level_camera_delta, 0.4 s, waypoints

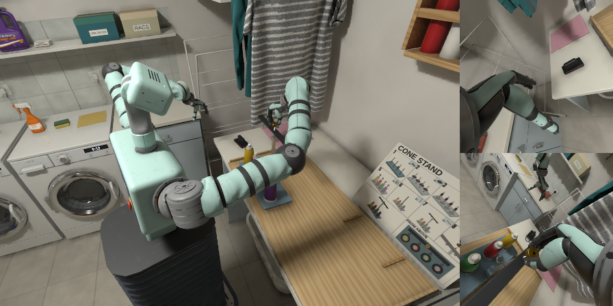R 153 529 888, 0 100 0, -55 0 83, 18, tips 12 22 105, 21 51 106, 5 54 105. L -193 634 1181, 0 100 0, -63 -1 -77, 81, tips 13 10 103, 18 -89 104, 3 -90 105. Base. Camera 861, -3 60 80, 100 6 0

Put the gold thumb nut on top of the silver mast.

R501502500500500500485t503517495i498490496m500492497 L500500500t500500500 B500500500
